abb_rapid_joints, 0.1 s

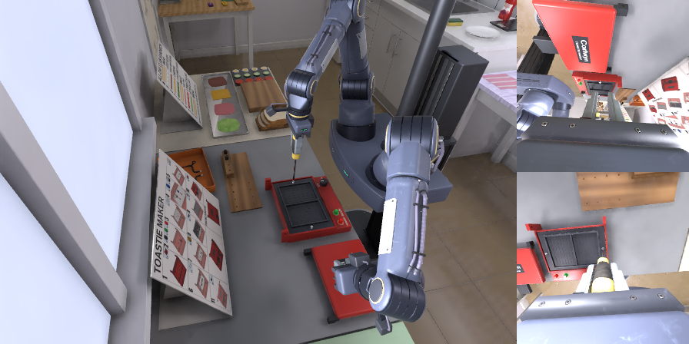R joints -52 36 -12 93 -9 65 46, 382 59 1029, 0 0 -100, 1 -100 0, 29. L joints 28 40 -41 63 36 108 27, 388 485 1006, 0 -70 -71, 100 0 0, 18. Torso joints 524. Base. Camera 662 840 1691, -14 -71 -69, -98 20 -1
T_ROB_R: MoveAbsJ [-51.9,36.3,-11.9,93.0,-8.6,64.7,45.7], vmax, fine, tool0;
T_ROB_R: g_MoveTo 29.2;
T_ROB_L: MoveAbsJ [28.0,39.6,-41.2,63.0,35.9,107.7,27.2], vmax, fine, tool0;
T_ROB_L: g_MoveTo 18.1;
Set_torso [524.1];
Set_base [0.0,0.0,0.0];

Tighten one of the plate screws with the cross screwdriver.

T_ROB_R: MoveAbsJ [-51.6,36.6,-11.9,93.2,-8.7,64.2,45.6], vmax, fine, tool0;
T_ROB_R: g_MoveTo 0.3;
Set_base [-0.1,-0.1,0.0];
